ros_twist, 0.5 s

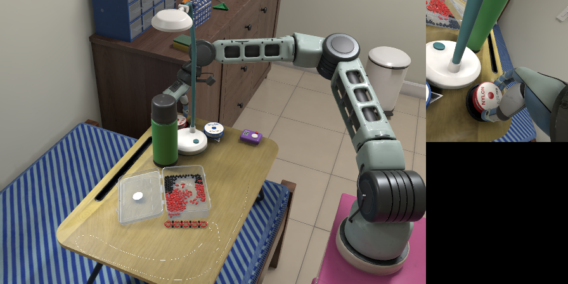R 915 -171 290, -6 5 -100, 54 84 1, 53, tips 13 6 105, 20 73 105, 5 70 105, -8 36 47, -18 36 43. Camera 393 856 1109, 28 -73 -62, -92 -39 5

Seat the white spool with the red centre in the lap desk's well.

twist: {linear: {x: -0.001, y: -0.002, z: -0.029}, angular: {x: 0.00, y: 0.00, z: 0.00}}
gripper: {position: 0.038}
thumb: {thumb_x: 0.000, thumb_y: 0.000, thumb_z: 0.000}
index: {index_x: 0.000, index_y: 0.000, index_z: 0.000}
middle: {middle_x: 0.000, middle_y: 0.000, middle_z: 0.000}
ring: {ring_x: 0.000, ring_y: 0.000, ring_z: 0.000}
little: {little_x: 0.000, little_y: 0.000, little_z: 0.000}
